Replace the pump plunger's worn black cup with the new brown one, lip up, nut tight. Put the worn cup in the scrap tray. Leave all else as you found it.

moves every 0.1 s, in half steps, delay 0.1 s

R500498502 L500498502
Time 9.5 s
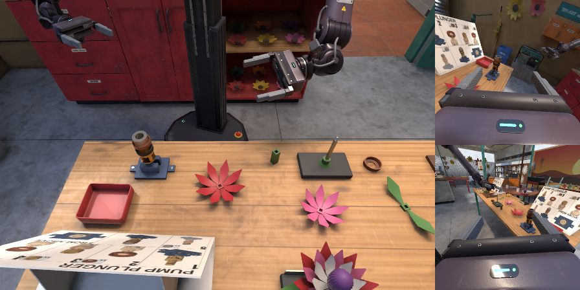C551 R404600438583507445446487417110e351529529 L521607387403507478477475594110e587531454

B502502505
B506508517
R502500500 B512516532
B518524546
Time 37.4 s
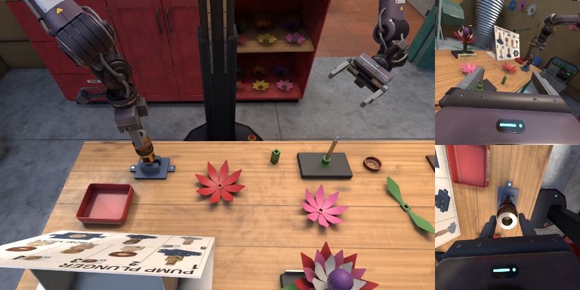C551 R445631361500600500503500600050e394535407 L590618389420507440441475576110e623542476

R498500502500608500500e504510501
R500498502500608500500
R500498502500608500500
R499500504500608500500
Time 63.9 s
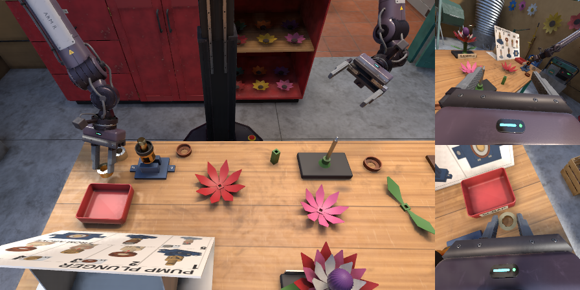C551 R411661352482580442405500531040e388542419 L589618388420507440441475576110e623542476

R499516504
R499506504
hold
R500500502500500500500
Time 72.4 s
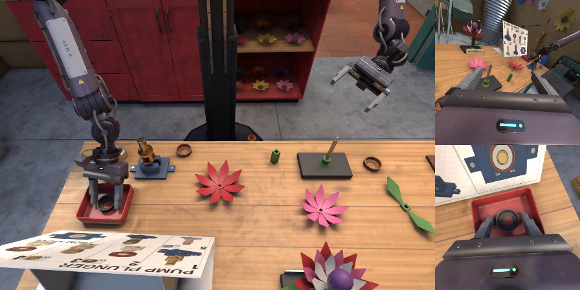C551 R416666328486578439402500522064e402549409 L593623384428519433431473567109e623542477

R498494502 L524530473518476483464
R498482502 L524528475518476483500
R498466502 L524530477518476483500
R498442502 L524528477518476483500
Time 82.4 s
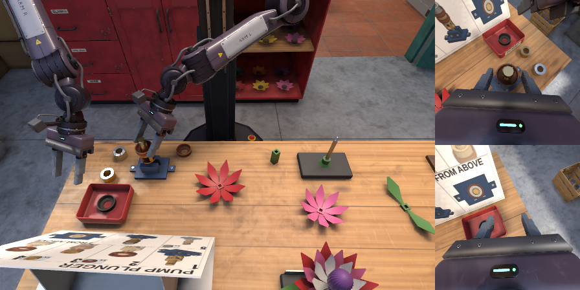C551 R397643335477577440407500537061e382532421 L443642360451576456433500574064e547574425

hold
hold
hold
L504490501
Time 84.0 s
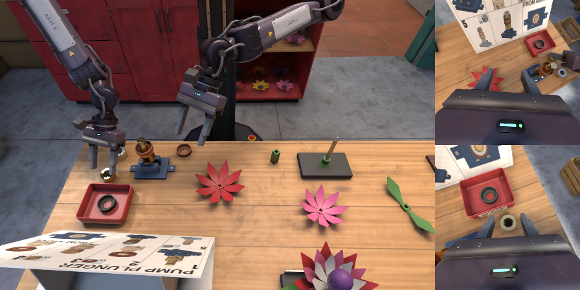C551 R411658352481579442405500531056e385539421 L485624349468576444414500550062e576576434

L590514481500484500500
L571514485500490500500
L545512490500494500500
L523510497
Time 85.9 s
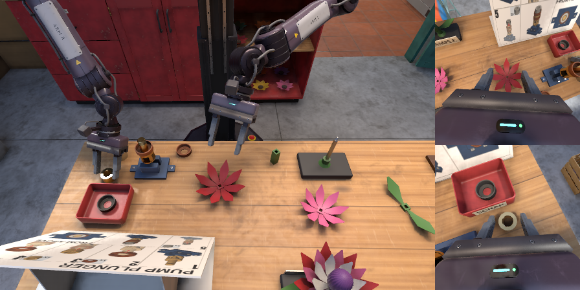C551 R411664352481579442405500531056e389544419 L502628346473577442409500542062e584575437

R502498502500498500477
hold
hold
hold
hold
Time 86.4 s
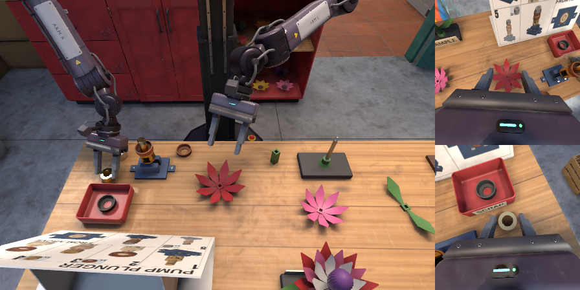C551 R411664352482579442405500530041e389544419 L502628346473577442409500542062e584575437

hold
hold
R502498500500500500492
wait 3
R502480502e495486495
R502458502
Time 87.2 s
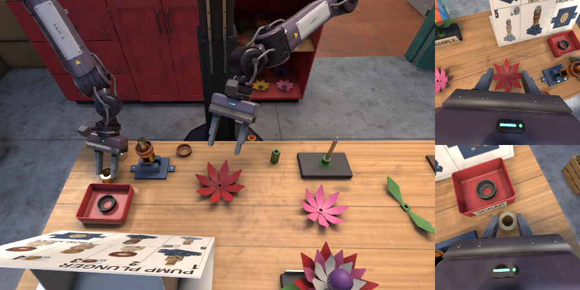C551 R411663352482579442405500530040e388542419 L502628346473577442409500542062e584575437

R505432503500494502500
R515412505500488500500
R527402506500484500500
R537404508500482500500
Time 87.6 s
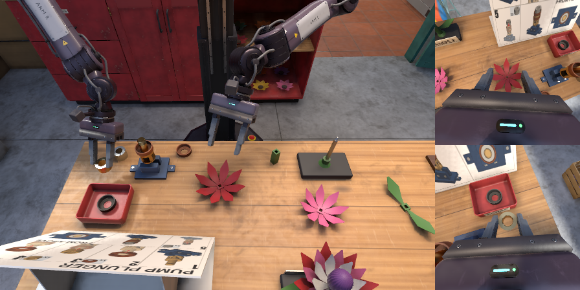C551 R414645353486580441403500522040e380531425 L502628346473577442409500542062e584575437

R551410509500482500500
R563418512500482500500
R577430515498482500500
R584444519498484500500
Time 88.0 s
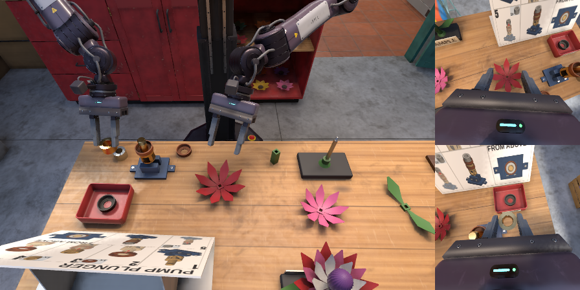C551 R427628355495579439400500509040e376524430 L502628346473577442409500542062e584575437

R584464519500486500500
R580484518500488500500e518512465
R557504512500492500500
R531514507
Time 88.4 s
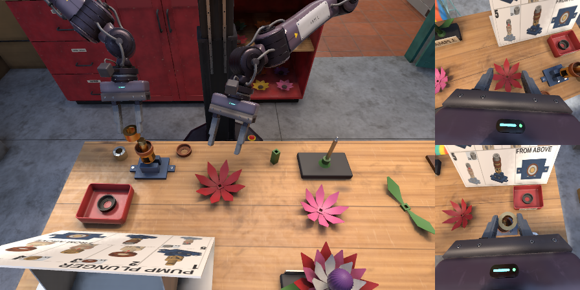C551 R443624359500579439400500500040e378526424 L502628346473577442409500542062e584575437

R513512505 L502498502
R503502505
hold
hold
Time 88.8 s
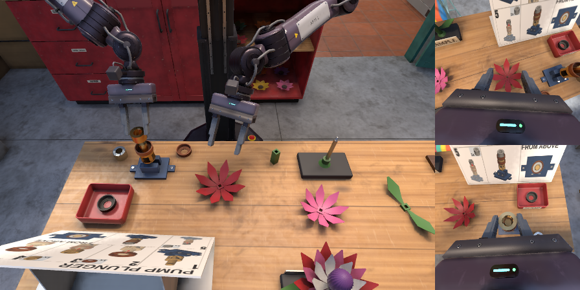C551 R445626359500580439400500500040e379527423 L502628346473577442409500542062e584575437

hold
hold
hold
R503496503
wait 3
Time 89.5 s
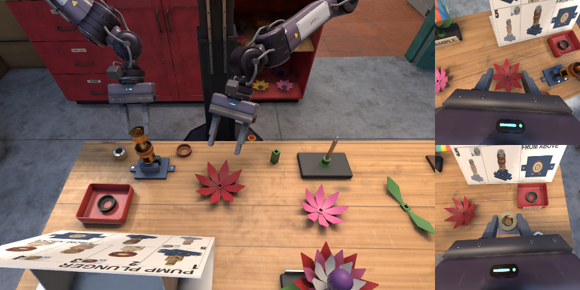C551 R445625359500580439400500500040e379527423 L502628346473577442409500542062e584575437

R502506502
R503516503
R503522503
R502524502
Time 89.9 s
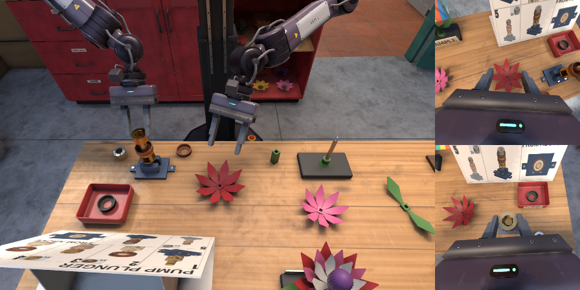C551 R445629359500579439400500500040e380529422 L502628346473577442409500542062e584575437

R503534505
R502540502
R502534502
R502524502
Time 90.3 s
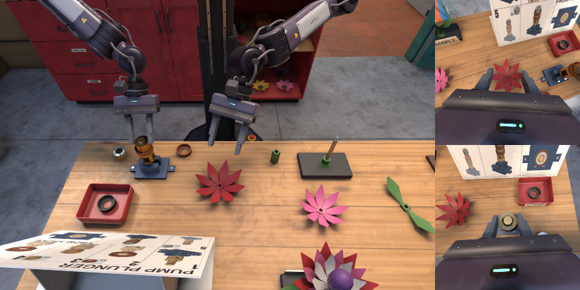C551 R445637359500580440400500500040e383533420 L502628346473577442409500542062e584575437

R501512504
R502502502
hold
hold
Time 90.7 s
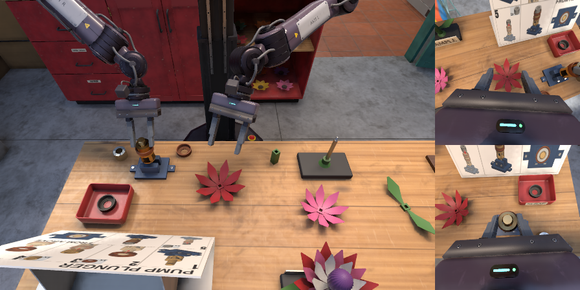C551 R445638359500579439400500500040e384534419 L502628346473577442409500542062e584575437

R502498502
hold
hold
hold
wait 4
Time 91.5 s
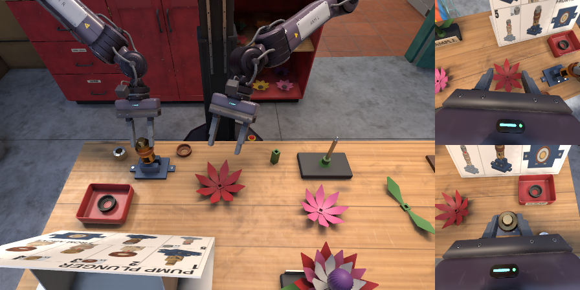C551 R445638359500580439400500500040e384534419 L502628346473577442409500542062e584575437

R502498502500500500515
R502498502500500500511
hold
hold
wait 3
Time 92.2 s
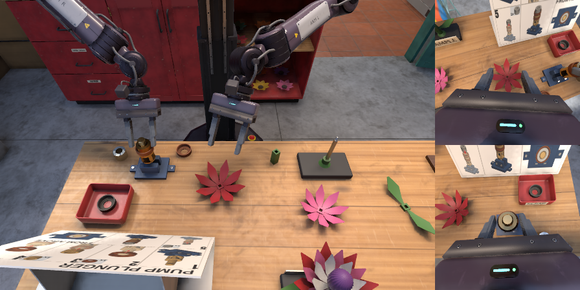C551 R445638359500580439400500500051e384534419 L502628346473577442409500542062e584575437

R502490502
R502476502
R509456506
R521438515
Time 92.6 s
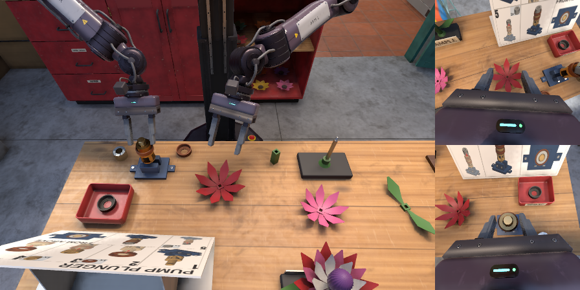C551 R446633359500580439400500500051e382531421 L502628346473577442409500542062e584575437

R541450529
R560482542500500500515
R570522546
R566552545502500502500
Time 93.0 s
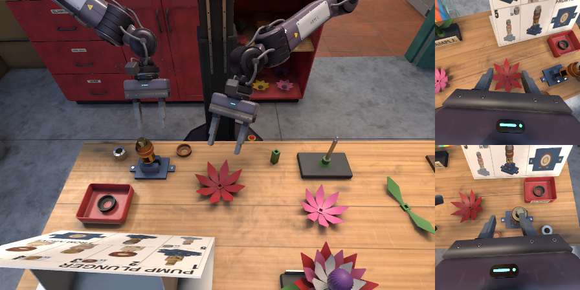C551 R457629367501580440400500500051e384534418 L502628346473577442409500542062e584575437

R556574541e560552452
R546584535
R533586526
R522588519500500498500
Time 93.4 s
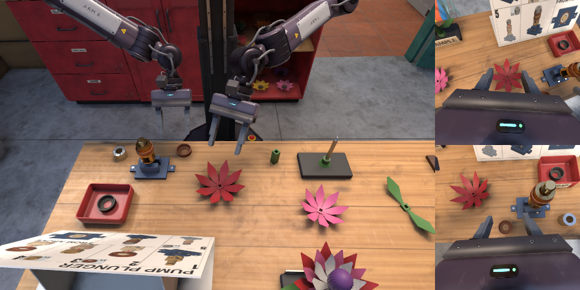C551 R467647374500580440400499500066e398546409 L502628345473577442409500542062e584575437

R514572511
R507550508
R503528505
R500510502
